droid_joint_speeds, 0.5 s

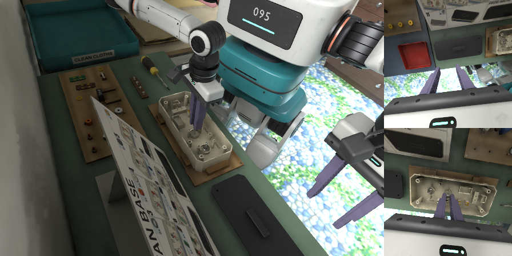R joints 95 15 -91 108 -86 88 -69, 360 -3 59, 0 0 -100, -33 -94 0, 13. L joints 114 64 -94 98 103 -106 16, 438 360 189, 0 0 -100, -33 -94 0, 50. Torso joints 283. Base. Camera 765 289 583, -54 -40 -74, -67 74 9

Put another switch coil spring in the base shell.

[-0.03, 0.00, -0.03, 0.01, -0.04, -0.03, 0.01, 1.00, 0.00, 0.00, 0.00, 0.00, 0.00, 0.00, 0.00, 0.61, 0.000, 0.000, 0.000, 0.000]
